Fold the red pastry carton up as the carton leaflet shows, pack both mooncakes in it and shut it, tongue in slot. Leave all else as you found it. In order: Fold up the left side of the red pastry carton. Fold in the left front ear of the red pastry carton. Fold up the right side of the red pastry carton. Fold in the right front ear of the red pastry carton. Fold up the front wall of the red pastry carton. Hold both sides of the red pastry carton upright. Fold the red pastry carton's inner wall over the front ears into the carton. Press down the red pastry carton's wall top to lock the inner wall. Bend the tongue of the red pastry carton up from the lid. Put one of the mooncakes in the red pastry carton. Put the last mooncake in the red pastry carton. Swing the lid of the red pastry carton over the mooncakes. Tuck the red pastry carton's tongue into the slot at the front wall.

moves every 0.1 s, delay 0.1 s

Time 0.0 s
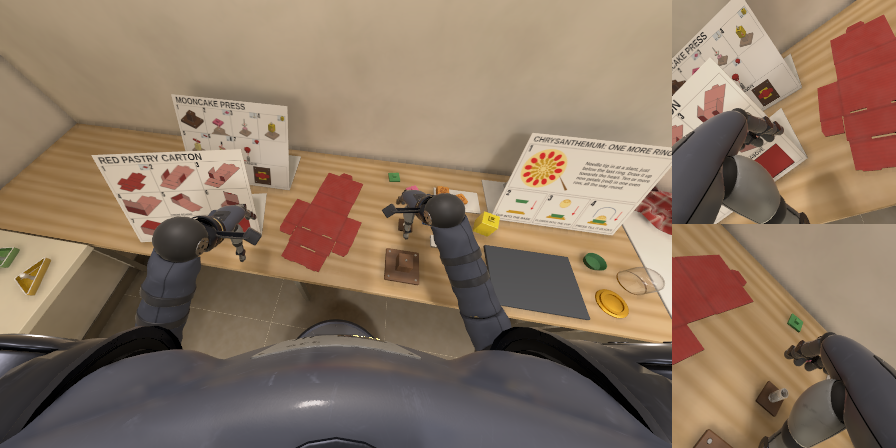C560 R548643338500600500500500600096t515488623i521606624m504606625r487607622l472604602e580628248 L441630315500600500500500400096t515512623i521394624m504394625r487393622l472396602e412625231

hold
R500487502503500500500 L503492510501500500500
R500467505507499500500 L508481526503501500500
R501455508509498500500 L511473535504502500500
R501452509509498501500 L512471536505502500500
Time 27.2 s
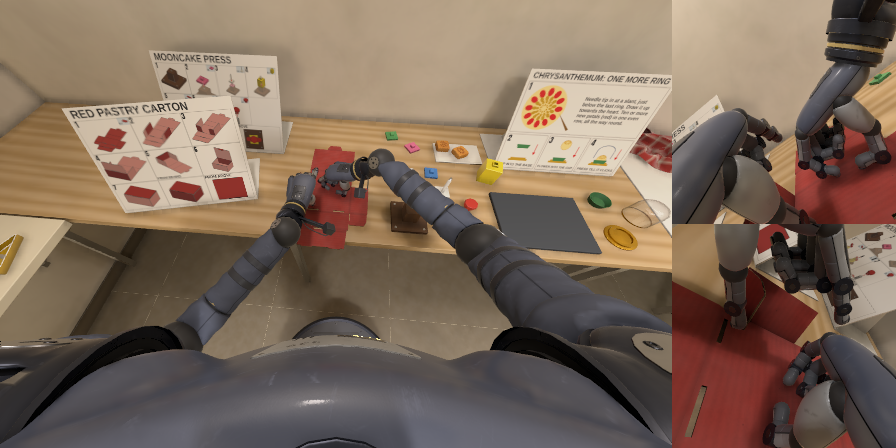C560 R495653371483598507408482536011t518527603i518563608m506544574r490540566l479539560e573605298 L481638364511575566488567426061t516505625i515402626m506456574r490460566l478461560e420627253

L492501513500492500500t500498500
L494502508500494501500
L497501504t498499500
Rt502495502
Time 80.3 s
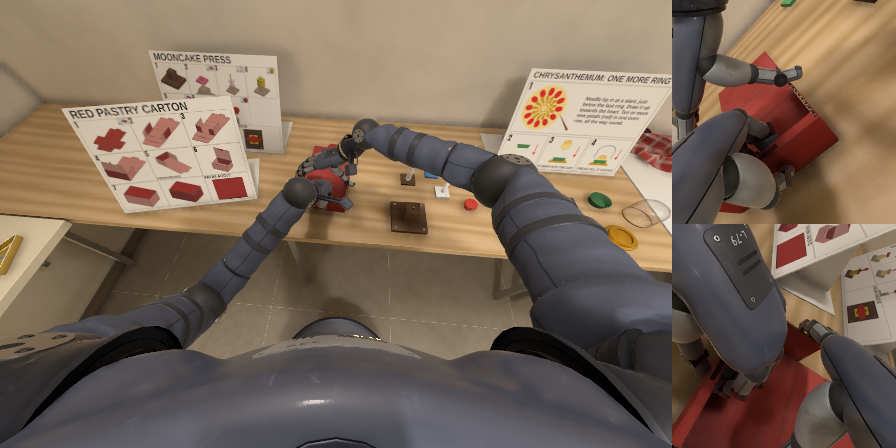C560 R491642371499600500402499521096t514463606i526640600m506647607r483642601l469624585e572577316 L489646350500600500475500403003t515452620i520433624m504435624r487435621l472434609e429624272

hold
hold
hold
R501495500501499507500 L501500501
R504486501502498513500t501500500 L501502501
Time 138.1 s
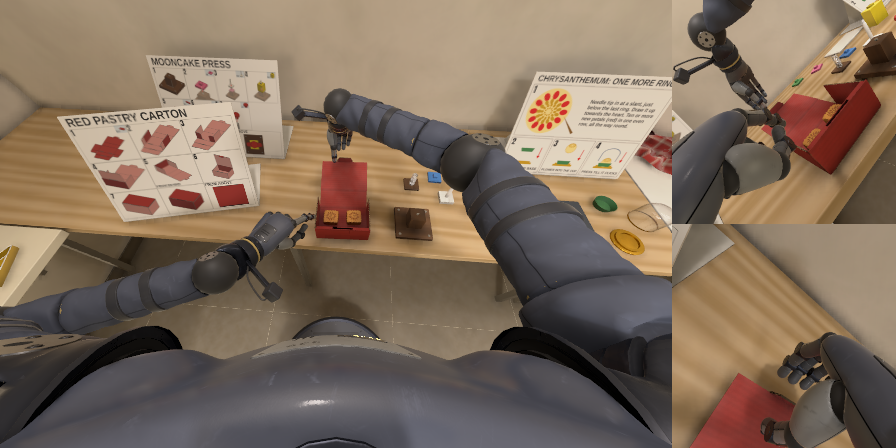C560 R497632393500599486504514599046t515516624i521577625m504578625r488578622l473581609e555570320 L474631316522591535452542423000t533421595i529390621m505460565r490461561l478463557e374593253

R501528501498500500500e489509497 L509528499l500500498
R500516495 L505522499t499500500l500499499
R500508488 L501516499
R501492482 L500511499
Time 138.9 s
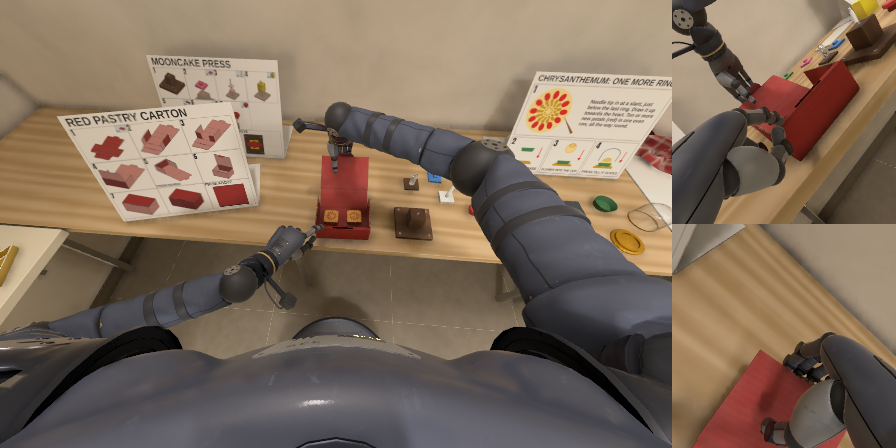C560 R498633384499599483504517598047t515516624i521578625m504578625r488579622l473582609e562571319 L478645316524590537452544424000t532422595i529385619m505460564r490462559l478462555e380601249

R498467470493500500500e513482502
R499473465492500500500l500498501e513487501 Li501508503
R499478460492500500500 L500504501e500499506
R498485456493500500500 Li500508503e500498506
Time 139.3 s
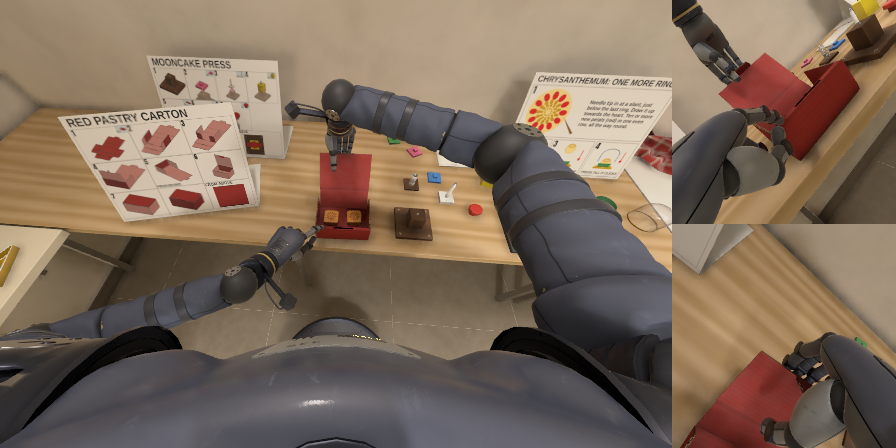C560 R497618370499597475504525597047t515516624i521578625m504578625r488578622l473580609e568564320 L478645316524590537452544424000t532422595i529385619m505460564r490462559l478462555e380602249

R498493455i499500500 Li500509503
R498499457499497500500l500501500 Li500509503
R499500463502493500500
R500502470505489500500
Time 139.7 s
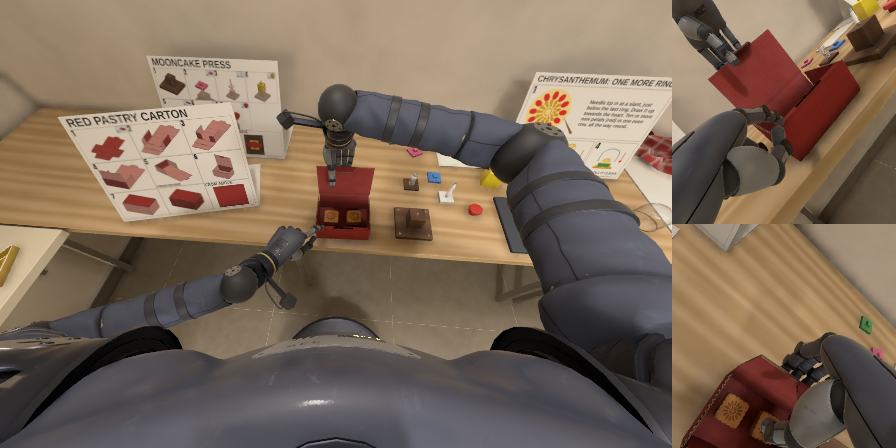C560 R496614349500596471501529596047t515516624i521578625m504578625r488578622l473580610e576565319 L478645316524590537452544424000t532422595i529386619m505460564r490462559l478462555e380601250

R501505476508485501500 Li500509504
R503510478512484502500 Li500510504
R503514478515485503500 Li499510504
R503515481515488503500i501497500 Li499512505
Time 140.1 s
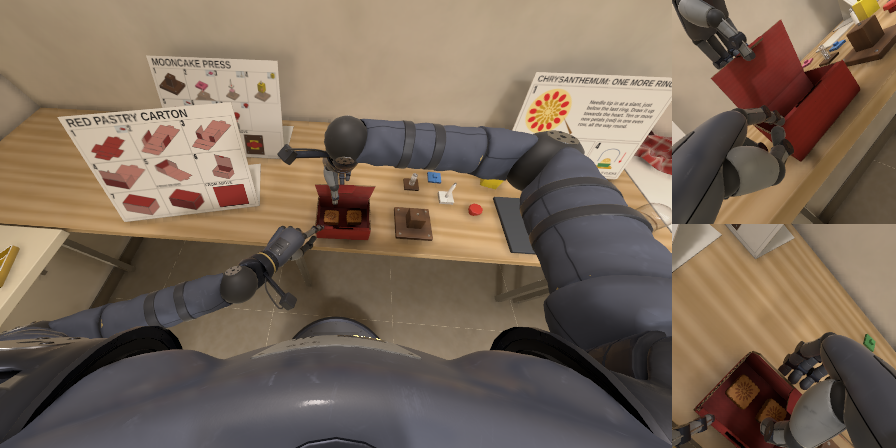C560 R497616340503599484483517597048t515516624i520580625m504578625r488578622l473580610e581566316 L478645316524590537452544424000t532422595i530387620m505460564r490462559l478462555e380601250

R502513486512491503500i501497501 Li499513505
R502511490510492503500i501496501 Li499514505
R502511492509493504500
R502514492511493505500e514510490
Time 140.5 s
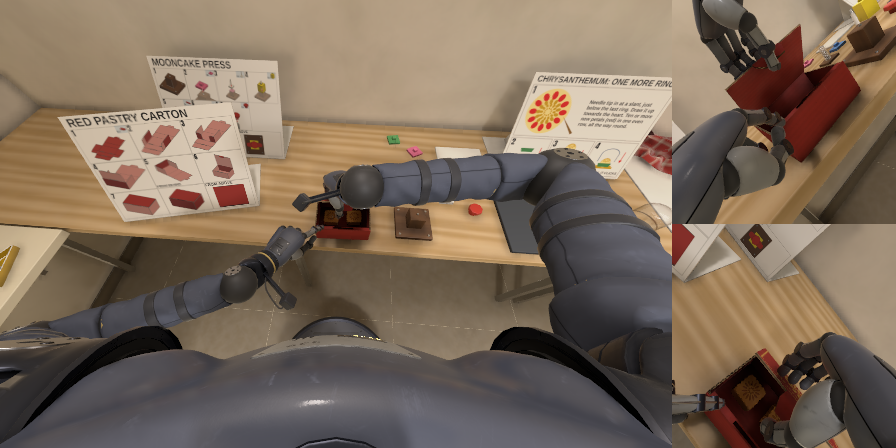C560 R498622334499600506466494594047t515516624i521578626m504578625r488578622l473580610e589573312 L478645316524589537452545424000t532422595i529388621m505460564r490462559l478462555e380601250

R502519490514492506500i500497499
R502519489513490506500 Li499514504
R503515492509490504500
R503510496505490503500 Li499514504
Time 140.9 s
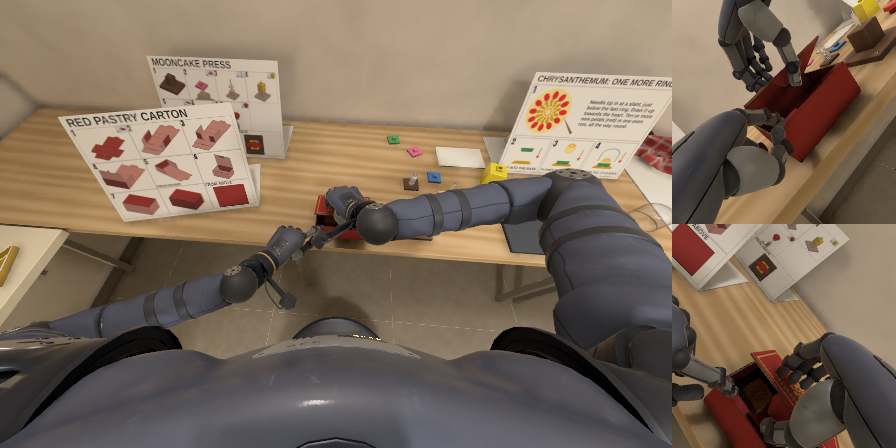C560 R498628330490597521457476587047t515516624i521577626m504578625r488578622l473580610e594577307 L478645316525589537452545424000t532422595i529388621m505460564r490462559l478462555e380601250

R503506499502489502500 Li499514504
R503504501501489501500
R503503502501489501500i500499500
R502502502501492501500
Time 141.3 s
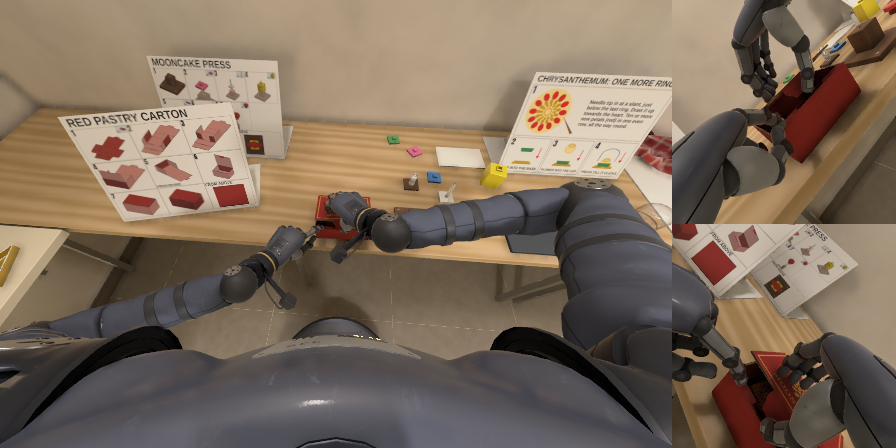C560 R499631329483595525445470578047t515516624i521577625m504578625r488578622l473580610e601577303 L478644316525589538452545424000t532422595i529390621m505460564r490462559l478462555e380601250

Rt499500500 Li498514504
R501501501500499500500
hold
hold
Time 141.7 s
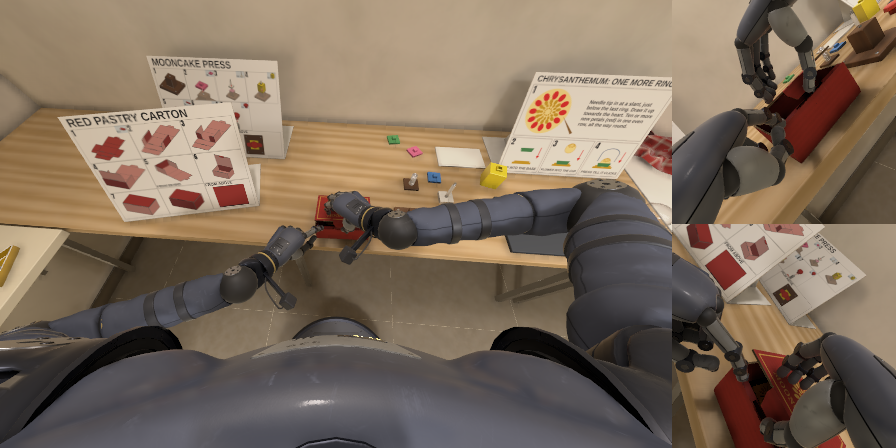C560 R500632330480595524440469573047t515516624i521577625m504578625r488578622l473580610e604576302 L478644316525589538452545425000t532422595i529390621m505460564r490462559l478462555e380601250

R500502501499497500500
R499503501499494499500i499499499
R499503501499493499500e502490503
R499502501499493499500
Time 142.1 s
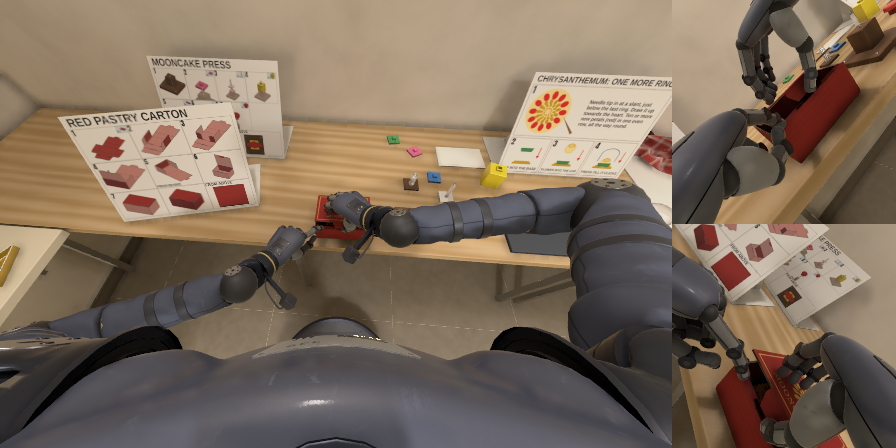C560 R500632330480595523436469571047t515516624i521577625m504578625r488578622l473580610e604575302 L478644316525589538452545425000t532422595i529390621m505460564r490462559l478462555e380601250

R500502501t499500500
hold
Ri501499501
Ri501499501
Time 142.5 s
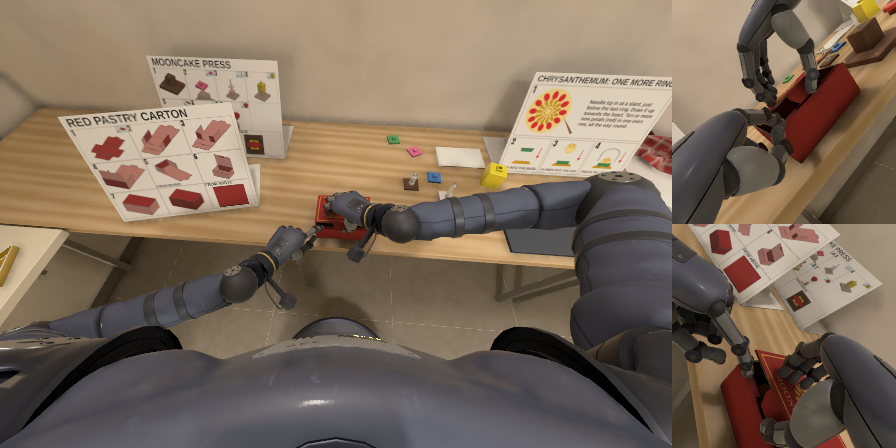C560 R499633329479596521432470567047t515516624i520578625m504578625r488578622l473580610e605572302 L478644316525589538452545425000t532422595i529390621m505460564r490462559l478462555e380601250

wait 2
Rt499501500i501500500 Li499514504
R500502501
hold
Rt500501500 Li498514504
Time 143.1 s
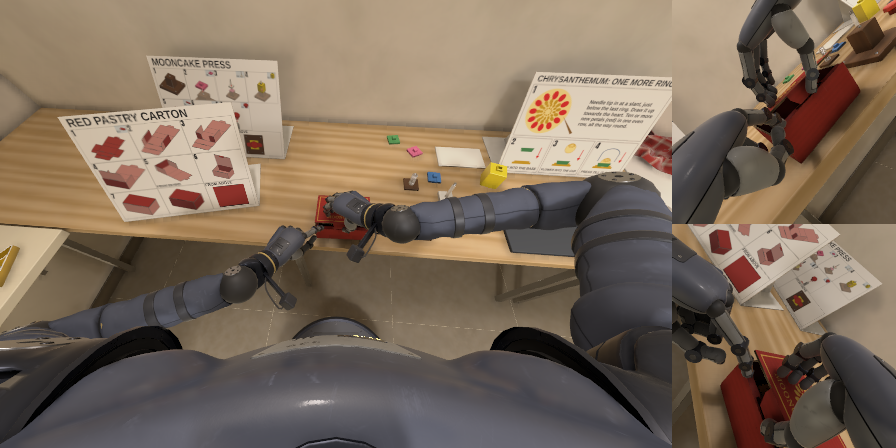C560 R499633329479596521432470567047t515516624i521577626m504578625r488578622l473580610e605572302 L478644316525589538452545425000t532422595i529390621m505460564r490462559l478462555e380601250

hold
hold
R500501501500498500500
R500501501500497500500 Li498513504
R500500502499497500500
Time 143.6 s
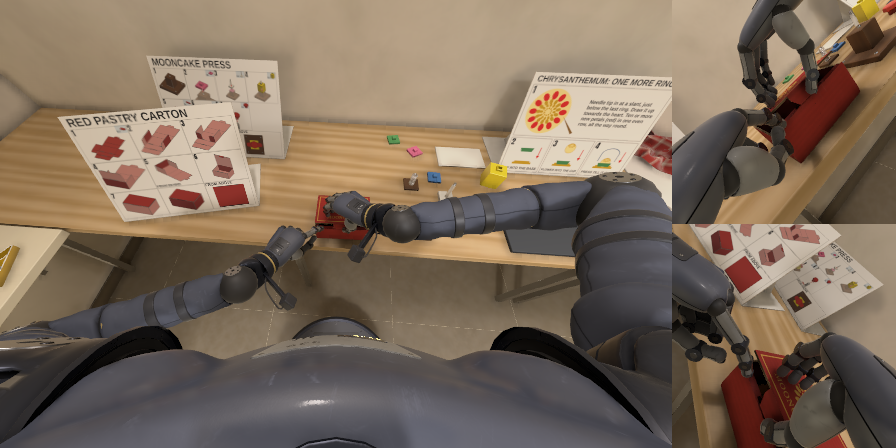C560 R500633329479595521431470566047t515516625i521578626m504578625r488578622l473580610e605572302 L478644316525589538452545425000t532422595i529391622m505460564r490462559l478462555e380601250

R500500502499497499500
R500501501500497499500
R500502500500497499500i499500499 Li498512503
R501502501499497499500t499501499i499499499
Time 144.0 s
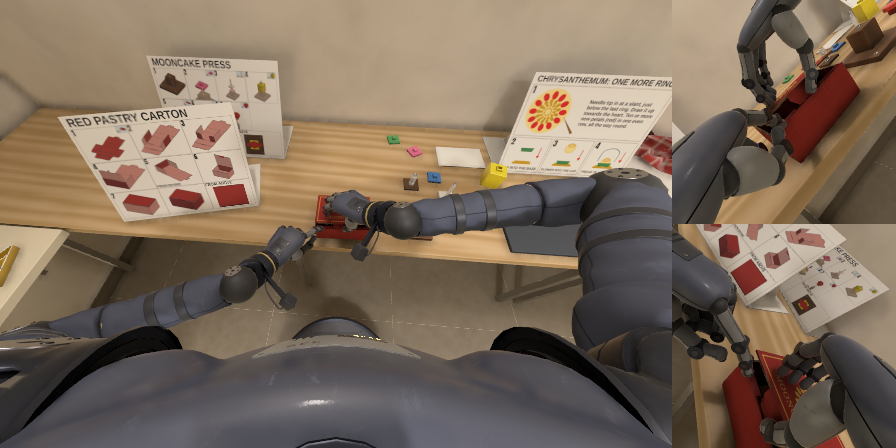C560 R500633330478596520428471563047t515516625i521578626m504578625r488578622l473580610e605570303 L478644316525589538452545425000t532422595i529391622m505460564r490462559l478462555e380601250

R501501501498497499500i500499500
R501501501498496498500
R501501501499495498500
R500501500499497499500i500497500 Li498512503
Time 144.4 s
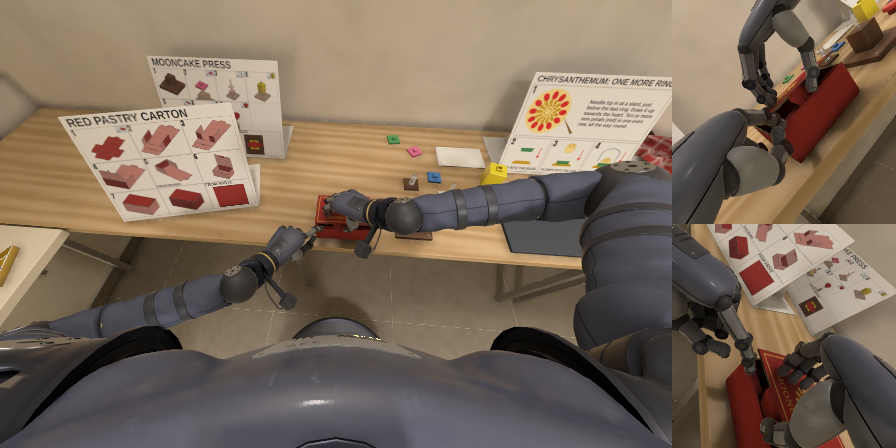C560 R500633329479596516423474559048t516516624i521580625m504578625r488578622l473580610e605567304 L478644316525589538452545425000t532422595i529391622m505460564r490462559l478462555e380601250

Rt498501500
Ri500496500 Li498511503
hold
R500501501t499501501
R500501500499499498500
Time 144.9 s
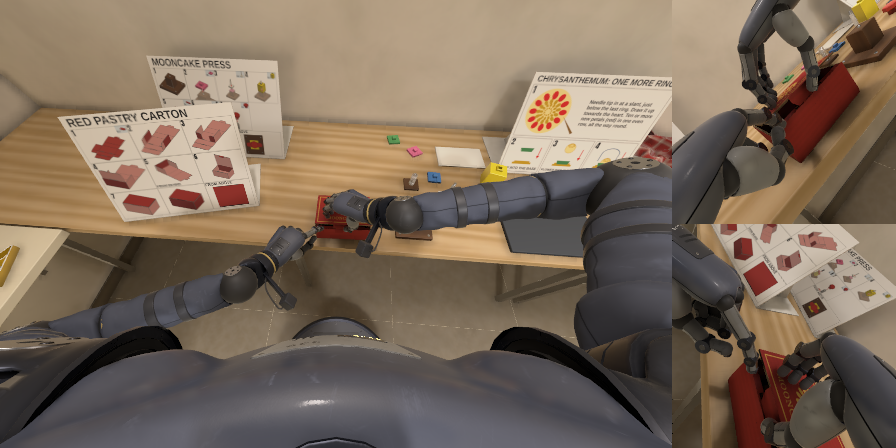C560 R500633329479597516423474558047t515516624i521578625m504578625r488578622l473580610e605567304 L478644316525589537452545425000t532422595i529391621m505460564r490462559l478462555e380601250

R500502500498498497500i501497500 L497506501
R500502500497499496500 L491501500
R499502499496501496500 L482495499i497511504
R498502499496503494500 L470491502
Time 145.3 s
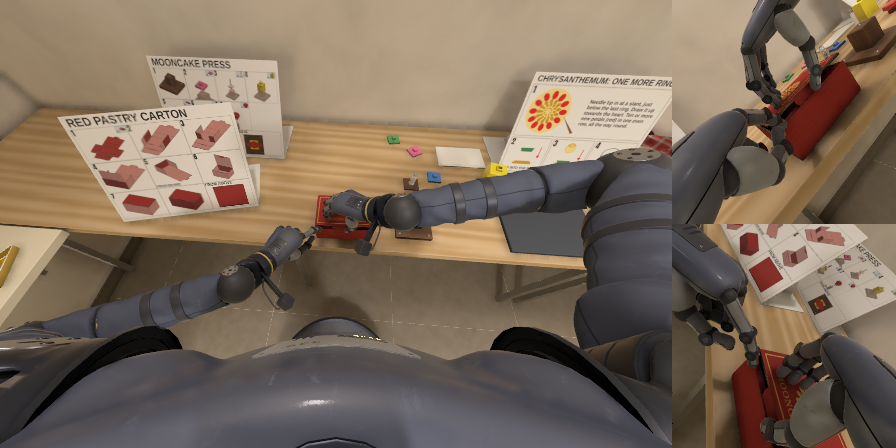C560 R500634328483598512421479558046t515516625i521577626m504578625r488578622l473580610e603564305 L476644315524590537452544424000t532422595i529394622m505460564r490462559l478462555e379600249

R498503498495503493500 L462487507
R498504498494504492500t500499499e482486514 L462483513i501494498
R498506498493505492500 L468482515i502492497
R498506500495503494500t501499500i500499500 L481488510i502491497
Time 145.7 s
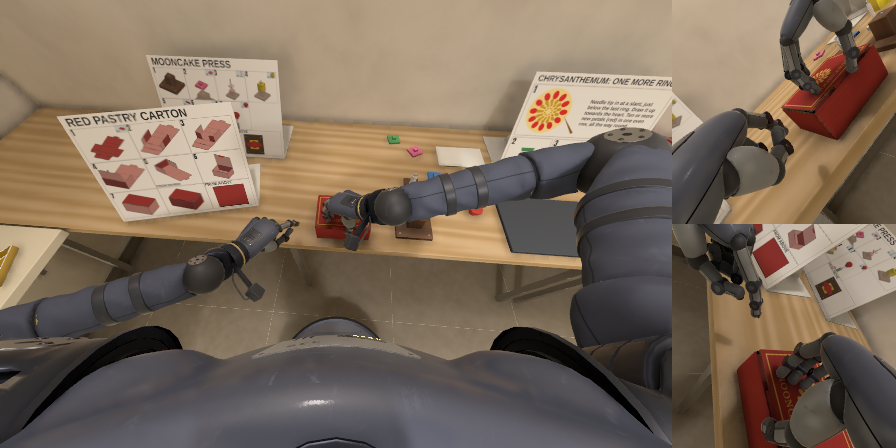C560 R500634328494600506424492564046t514516624i521577625m504578625r488578622l473580610e598559310 L461637319523591536452542423000t532422595i527398624m505460564r490462559l478462555e369585248

R500507499497501497500 Li501494498
Ri500501500 L500500501i501497499
hold
R501508499i500501501
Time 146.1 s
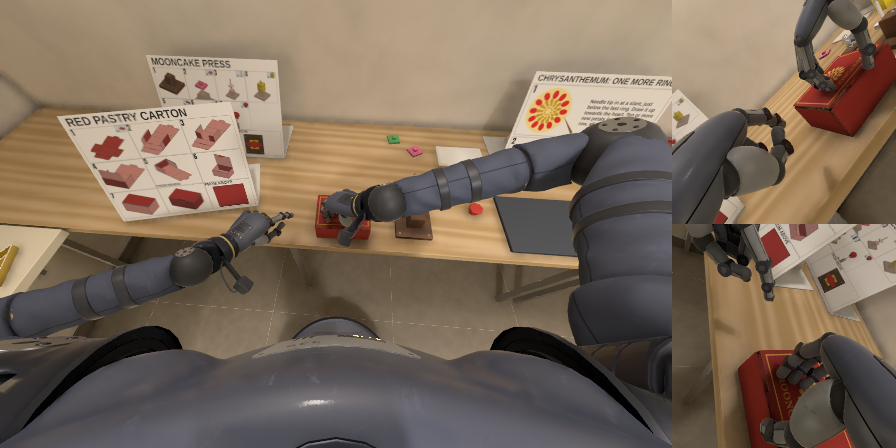C560 R499634328496600503425495565047t515516625i521576625m504578625r488578622l473580610e595557312 L457635321523591536452542423000t532422595i529390621m505460564r490462559l478462555e367580248

Ri500501501
Ri500502501
Ri500503501m501500501
hold
L500501502
Ri500504501
hold
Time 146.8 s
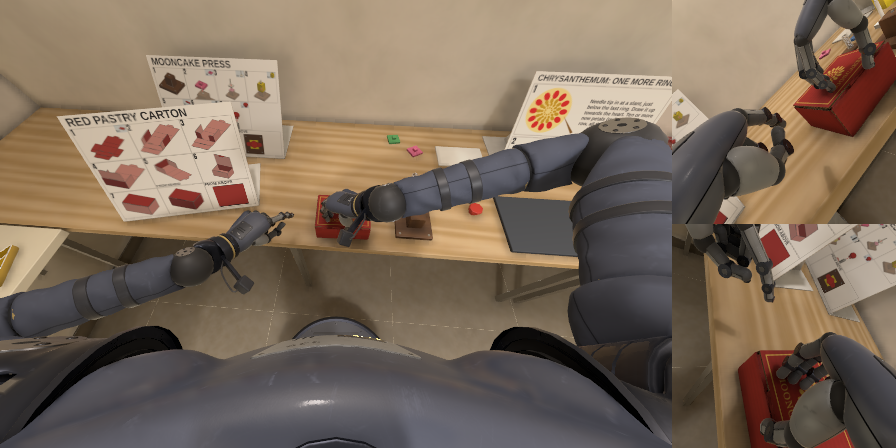C560 R499634328496600503425495565046t515516625i521576625m504578625r488578622l473580610e595557312 L458635321523591536452542423000t532422595i529390621m505460564r490462559l478462555e367580248

hold
R501501499i501505501 L493483514500495500500
R501491499i501505500m500499500 L486466528500490500500
R501471502499501499500 L483458533499489500500
R505454504501503500500i500500499e507465497 L483458532499489500500e497490508
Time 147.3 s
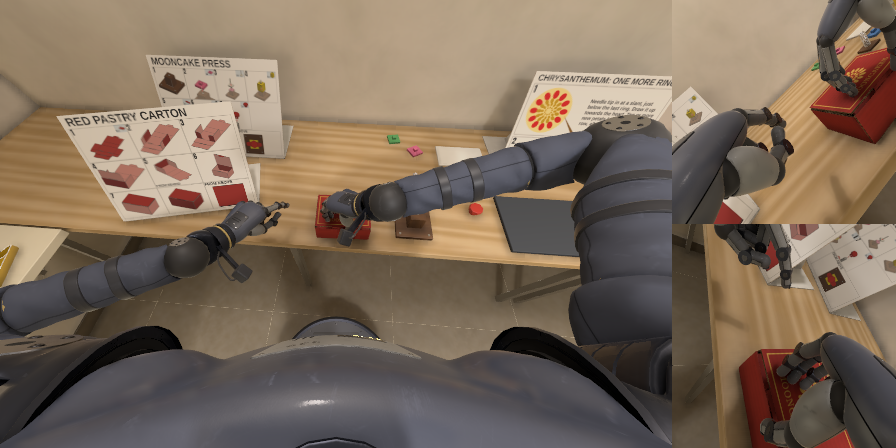C560 R500633327497600502425496566048t515516625i521580626m505578626r488578622l473580610e595555312 L455628326520591537457542420000t532422595i529390621m505460564r490462559l478462555e366577250

R516455507504507501500i499498500 L484457531500489501500e499486516
R527465511506512503500i499497500 L485459529500489501500
R533475514507514504500 L488466525500490501500
R534480515507515504500i500499500 L492476518499493500500
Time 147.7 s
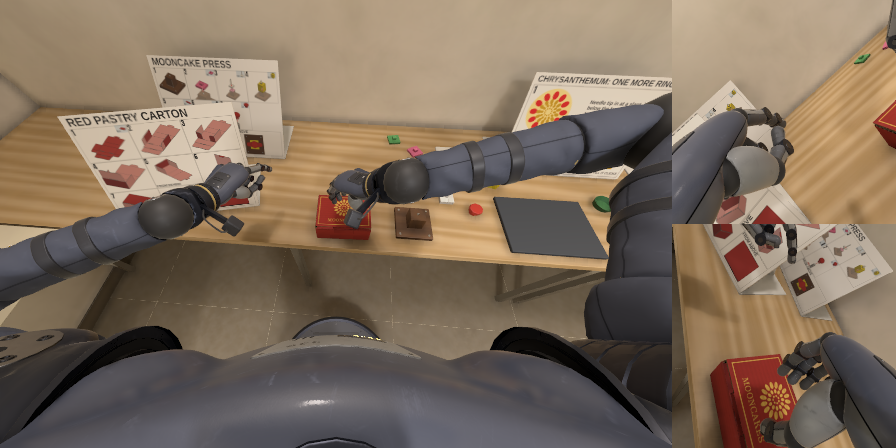C560 R506615331496600508432491573048t515516625i521579626m504577625r488578622l473580610e603545308 L447610340513591539471541414000t532422595i529390621m505460564r490462559l478462555e366572257

R532482515507515504500 L496487509
R531482515507515504500e523500478 L498495503
R532483515507515504500e521499478
R532483515508515504500e520501478
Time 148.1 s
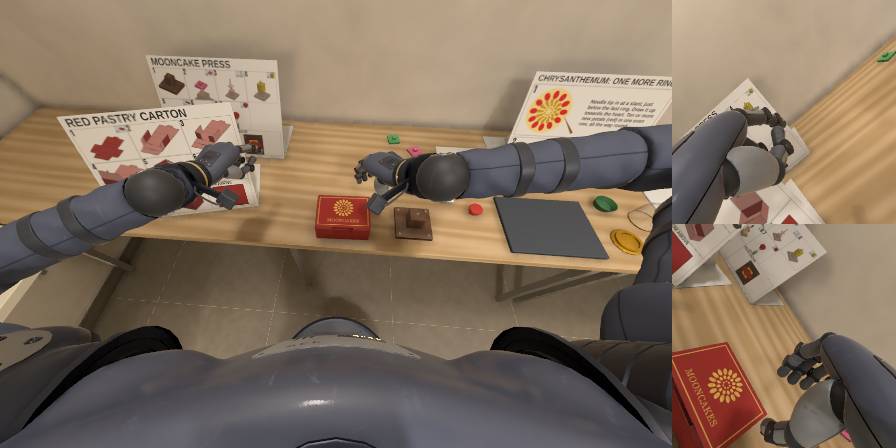C560 R520607338492598520451479585047t515516625i521578625m504577625r488578622l473580610e614546297 L445604345511591539476540412000t532422595i529390621m505460564r490462559l478462555e366571259

R533483515508515504500e519502478
R532482515507514504500e516500479
R525485512506512503500
R517491508504509502500
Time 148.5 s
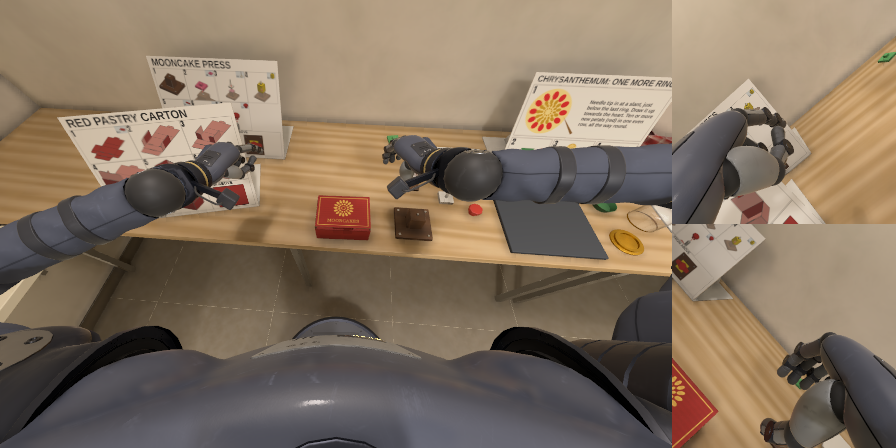C560 R534599345491594532472467590047t515516625i521578625m504577625r488578622l473580610e622546288 L445604345511591539476541412000t532422595i529390621m505460564r490462559l478462555e366571259

R509495504502505501500
R503498502
hold
hold
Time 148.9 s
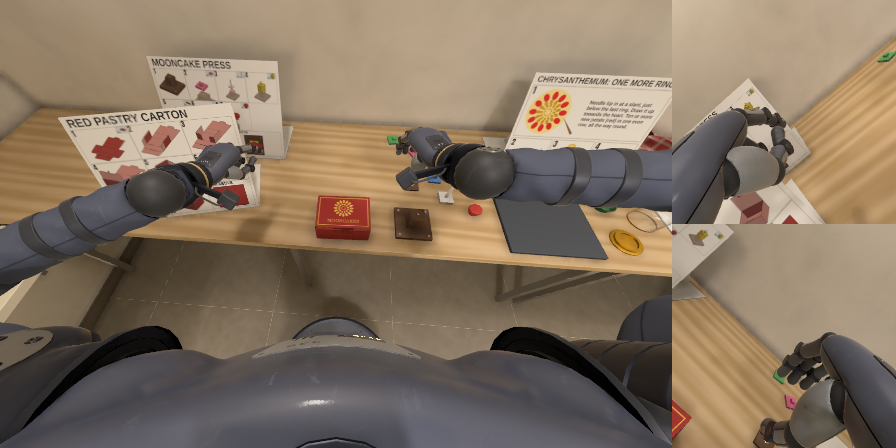C560 R539597347492593537481463591047t515516625i521578625m504577625r488578622l473580610e624547285 L445604345511591539476541412000t532422595i529390621m505460564r490462559l478462555e366571259

hold
hold
hold
R500499499 L499500499
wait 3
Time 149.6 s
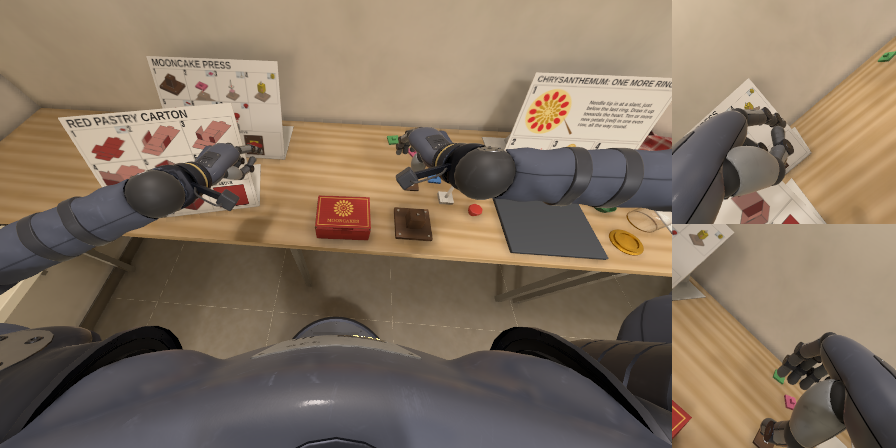C560 R539596347492593537481463591047t515516625i521578625m504577625r488578622l473580610e624547285 L444604345511591539476541412000t532422595i529390621m505460564r490462559l478462555e366571259

hold
hold
hold
hold
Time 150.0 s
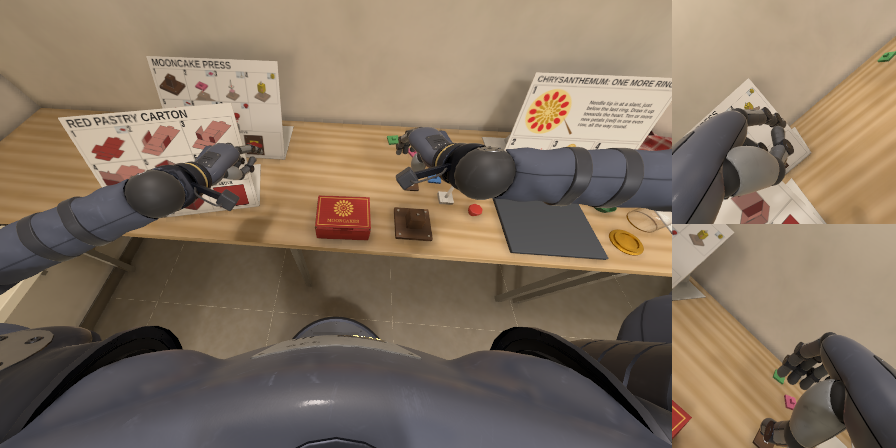C560 R539596347492593537481463591047t515516625i521578625m504577625r488578622l473580610e624547285 L444604345511591539476541412000t532422595i529390621m505460564r490462559l478462555e366571259

hold
hold
hold
hold
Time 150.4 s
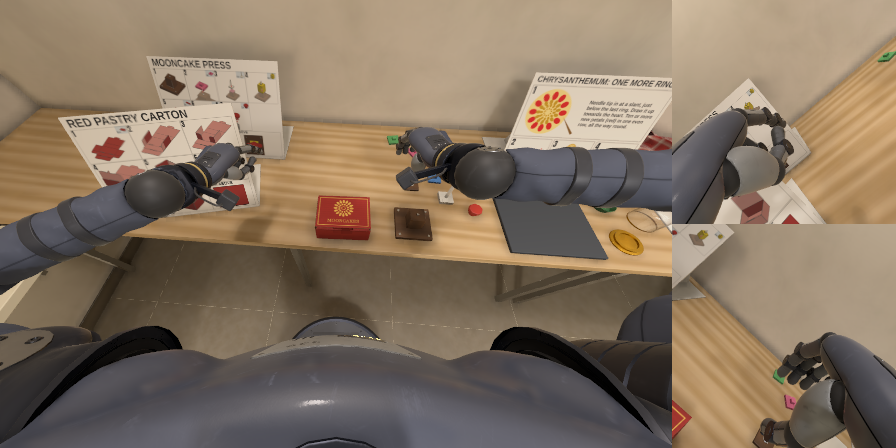C560 R539596347492593537481463591047t515516625i521578625m504577625r488578622l473580610e624547285 L444604345511591539476541412000t532422595i529390621m505460564r490462559l478462555e366571259

done
